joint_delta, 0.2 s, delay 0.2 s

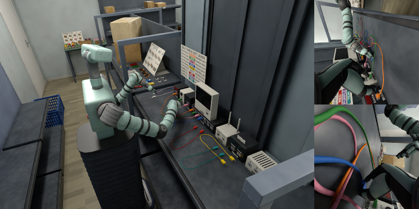R joints 51 15 -47 72 85 -51 -76, 534 90 10, 64 30 -71, -43 90 0, 9, tips 12 22 105, 13 50 105, 6 38 52. L joints 12 23 11 130 82 -106 -36, 436 258 116, 67 17 -72, -25 97 0, 14, tips 13 -21 104, 13 -58 105, 5 -37 62. Torso joints 387. Base. Camera -10 -1087 882, 27 80 -53, 93 -36 -7

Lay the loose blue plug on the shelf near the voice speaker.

R500499499496500500499504t500496500i499503500m500500500 L501500500499500500500501t500500500i499500500m500500500
